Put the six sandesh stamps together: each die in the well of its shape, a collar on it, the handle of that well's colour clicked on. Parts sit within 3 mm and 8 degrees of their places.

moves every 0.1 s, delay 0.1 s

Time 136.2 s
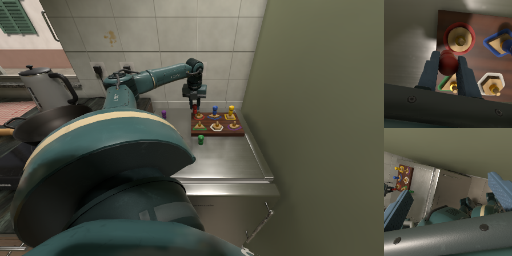C538 R564476199537574556543540419110e537494121 L504596413502599517599500486025e447545353 E560538

L506501503
hold
hold
L500501506
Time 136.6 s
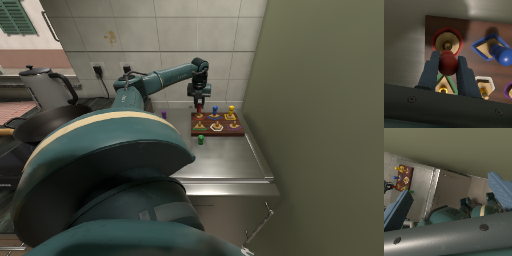C538 R564476199537574556543540419110e537494121 L508597415502598518599500486025e451547355 E560538

L500502511
L501503508
L501504503
L500506500
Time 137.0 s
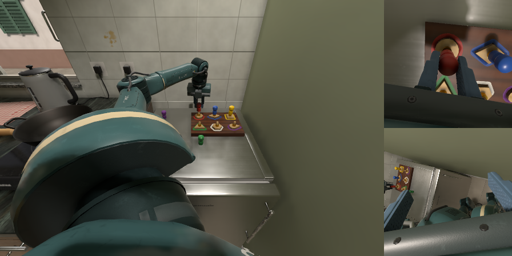C538 R564476199537574556543540419110e537494121 L508597418503598517599500486025e453548355 E560538

L499509500
L500512500
L500514500
L500514500
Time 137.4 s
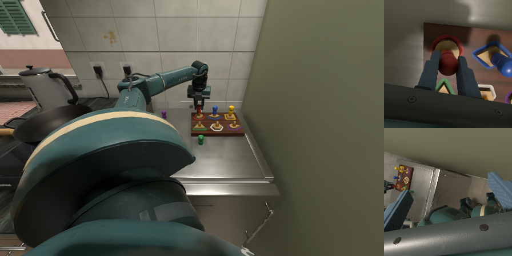C538 R564476199537574556543540419110e537494121 L508601418503598518599500486025e453548355 E560538

L499514500
L499515500
hold
L500508500
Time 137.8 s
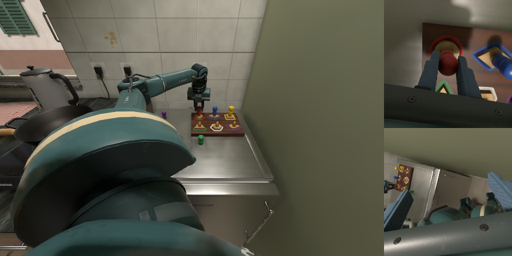C538 R564477199537574556543540419110e538494122 L508602419504598519599499486025e453549356 E560538

L500502500
L500501500
hold
hold
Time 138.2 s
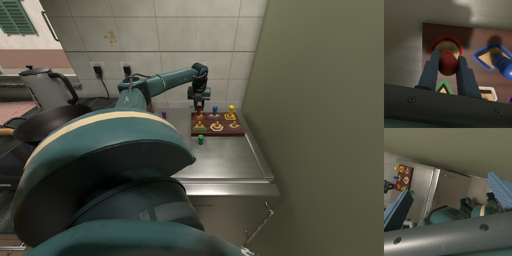C538 R564476199537574556543540419110e537494121 L508602418503598518599500486025e453549355 E560538

L500501500499500500521
hold
hold
hold
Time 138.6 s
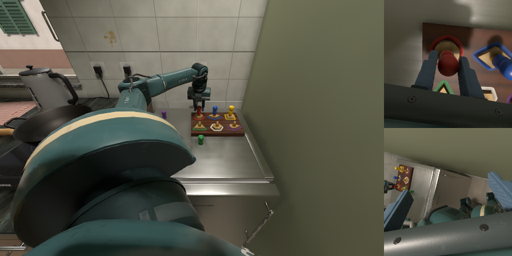C538 R564476199537574556543540419110e537494121 L508602418503598517599500486034e454549355 E560538

hold
hold
L500499500
hold
L499492500
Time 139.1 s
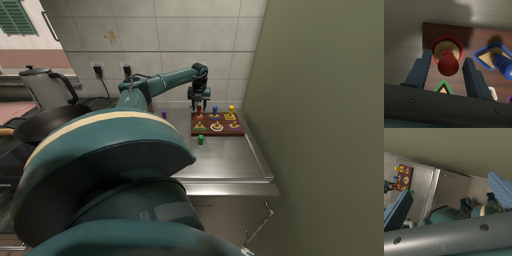C538 R564476199537574556543540419110e537494121 L508602418503599517599500486046e454549355 E560538

L498480500501500500500
L493467500502500500500
L483457501503500500500
L469460502504500500500
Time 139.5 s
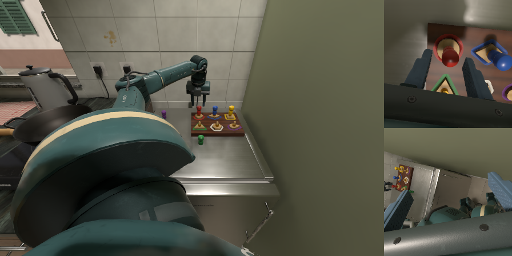C538 R564476199537574556543540419110e537494121 L507595418503598518599500486046e452547355 E560538

L456474502504500499500
L448493502504500499500
L445508503504500500500e458486478
L446518503504500500500e463488478
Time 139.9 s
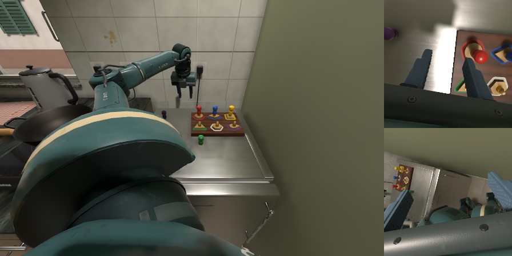C538 R564476199537574556543540419110e538494121 L487584419504597525599500486046e439541350 E560538

L449524503504500499500
L452528503504500499500
L456530503504500500500
L465527503504500500500
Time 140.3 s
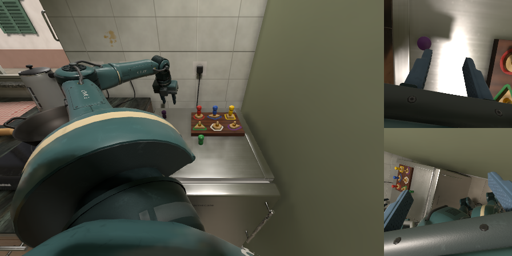C538 R564476199537574556543540419110e538494121 L466594420504595531599500486046e425536341 E560538

L476521503
L487513503
L495506502501499500500
hold
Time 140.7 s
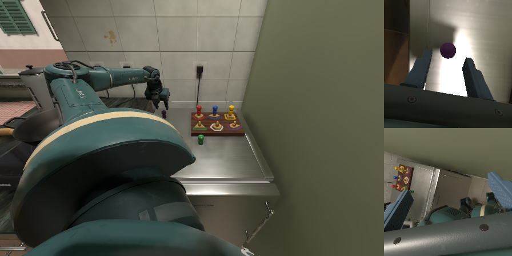C538 R564476199537574556543540419110e537494121 L457602422505594533599500486046e422534337 E560538

hold
hold
L501507503
L501515505
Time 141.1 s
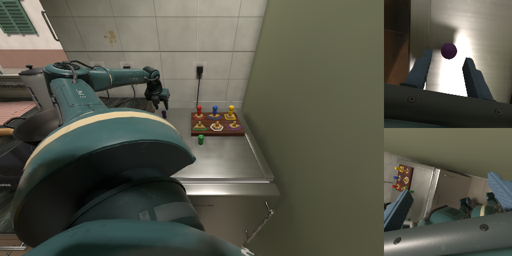C538 R564476199537574556543540419110e537494121 L457602422504594534599500487046e422534337 E560538

L501520507
L501521508
L501517506
L501512504
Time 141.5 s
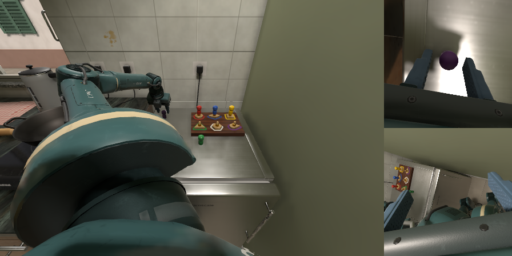C538 R564476199537574556543540419110e537494121 L458609424505594534599500487046e425536340 E560538

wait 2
L500500500
hold
L500500500500500500460
L500500500500500500460
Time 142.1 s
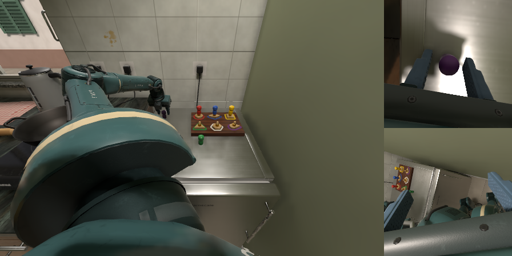C538 R564476199537574556543540419110e537494121 L458612425504594534599500487046e426537342 E560538

L500500500500500500460
L500500500500500500467
hold
hold
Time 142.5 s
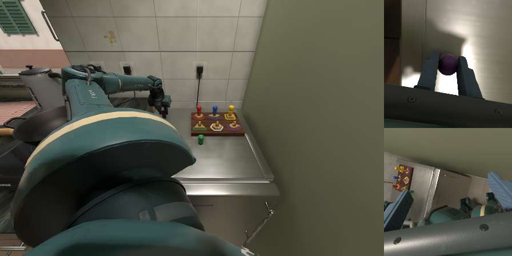C538 R564476199537574556543540419110e537494121 L458612425504594534599500487025e426537342 E560538

L501498500
L506489498
L512478495
L526472490
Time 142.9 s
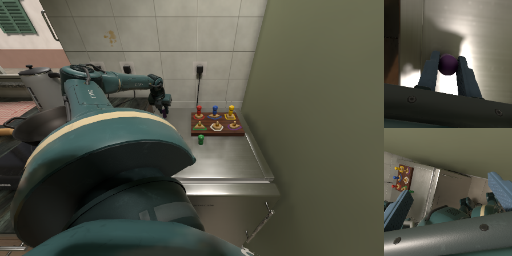C538 R564476199537574556543540419110e537494121 L459611425504594534599500487025e426536341 E560538

L540471486e501502501
L549476483e506505505
L551481482e510505508
L552486481e515507512
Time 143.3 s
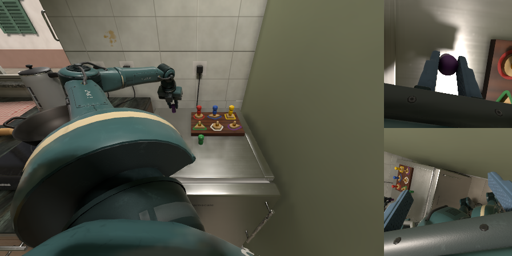C538 R564476199537574556543540419110e537494121 L476598419504594535599500487025e426536341 E560538

L553488480
L554491480
L554492480
L554493481
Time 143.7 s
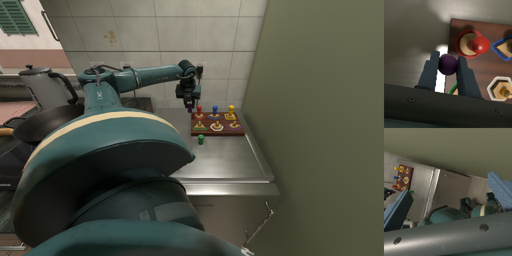C538 R564476199537574556543540419110e537494121 L498593410504594535599500487025e433540347 E560538

L554495481
L554497481
L555497480
L554499480499501500500
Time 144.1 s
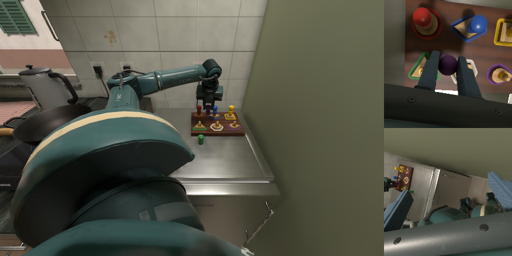C538 R564476199537574556543540419110e537494121 L521591402504594534599500487025e448545354 E560538

L554501480e544508509
L552504482e543506506
L547506483
L534509487
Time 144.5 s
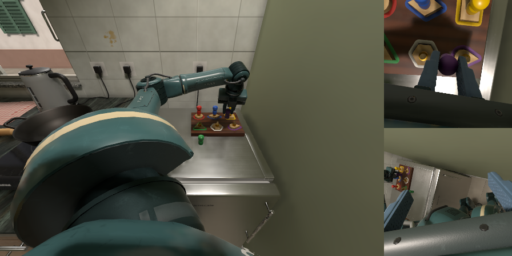C538 R564476199537574556543540419110e537494121 L541592395504594534599500486025e466549358 E560538

L521510492
L509507497
hold
hold
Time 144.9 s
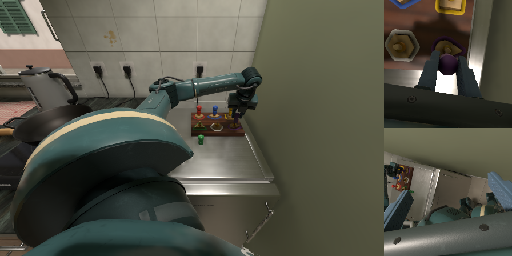C538 R564476199537574556543540419110e537494121 L551595391504594534599500486025e476551358 E560538

L501501507
L502502513
L502503510
L501504504
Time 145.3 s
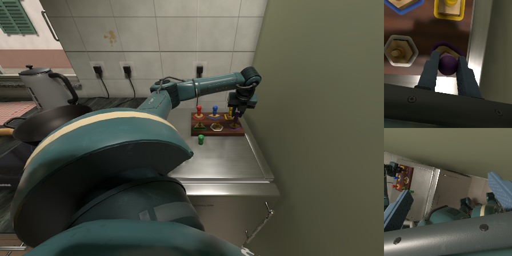C538 R564476199537574556543540419110e537494121 L552596394504594534599500486025e477551358 E560538

L500507501
L499509500
L499512500
L499514500
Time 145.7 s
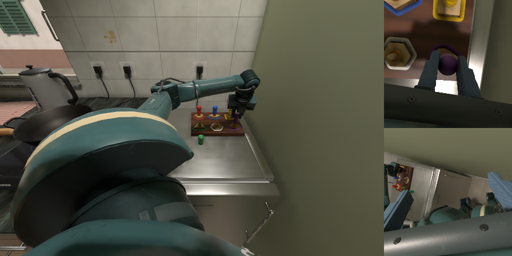C538 R564476199537574556543540419110e537494121 L552599395505594534599500486025e477552358 E560538

L500514500
L500514499
L500514500
hold
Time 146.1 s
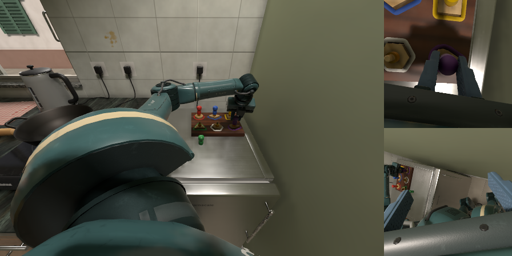C538 R564476199537574556543540419110e538494122 L552601395505593535599500486025e477553358 E560538

L500508500
L500502499
L500501499
hold
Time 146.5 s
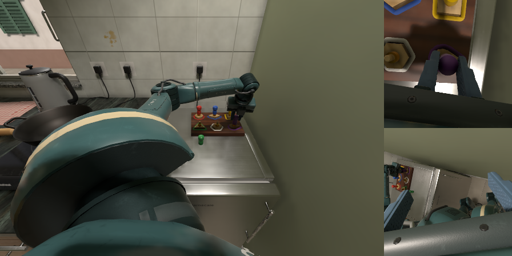C538 R564476199537574556543540419110e537494121 L552601395505594534599500486025e477553357 E560538

hold
L500501499500500500521
hold
L500500500
hold
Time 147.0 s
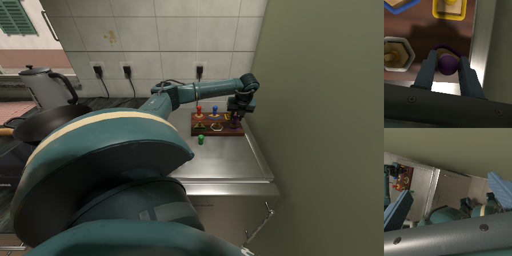C538 R564476199537574556543540419110e537494121 L552601395505594535599500486036e477553357 E560538

hold
hold
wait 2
L500497500
L498487499499499500500
